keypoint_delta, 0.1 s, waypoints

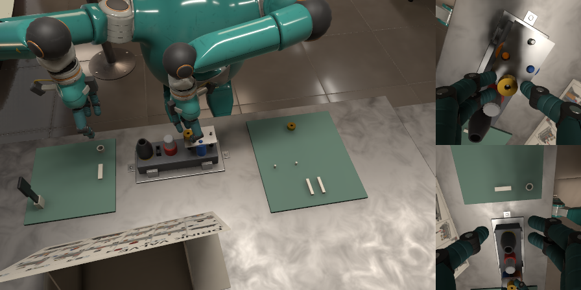R -292 615 493, 1 100 0, -14 0 99, 48, tips 0 -33 146, 12 32 146, -12 32 147. L -72 693 522, 0 100 -1, 56 -1 -83, 28, tips 0 23 145, 12 -22 146, -12 -22 146. Base. Camera 821, 1 82 57, 100 -1 0

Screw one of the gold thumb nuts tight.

R500500500500500496500500505t500500500i500499500m500500500 L499500502527500531477500469t500500500i500499501m500500500 B500500500
